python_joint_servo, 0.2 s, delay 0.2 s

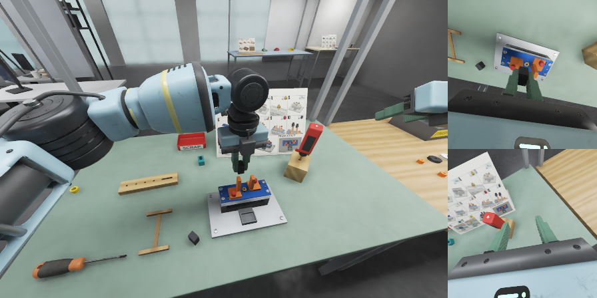R joints 143 79 -91 118 -107 79 -132, 522 -422 313, 71 -10 -70, -15 -99 0, 54. L joints 124 5 -86 81 100 -95 91, 480 -46 181, -3 -2 -100, 23 -97 1, 17. Torso joints 420. Base. Head 0 40. Camera 191 0 488, 76 0 -64, 0 -100 0
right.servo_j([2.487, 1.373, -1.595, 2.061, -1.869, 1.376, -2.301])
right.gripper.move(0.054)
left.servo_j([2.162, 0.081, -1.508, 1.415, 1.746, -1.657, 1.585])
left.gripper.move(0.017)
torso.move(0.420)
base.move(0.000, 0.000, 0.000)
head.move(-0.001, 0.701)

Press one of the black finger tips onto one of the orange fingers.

right.servo_j([2.488, 1.373, -1.594, 2.062, -1.869, 1.378, -2.300])
left.servo_j([2.139, 0.090, -1.511, 1.452, 1.738, -1.649, 1.553])
left.gripper.move(0.000)
head.move(0.001, 0.702)
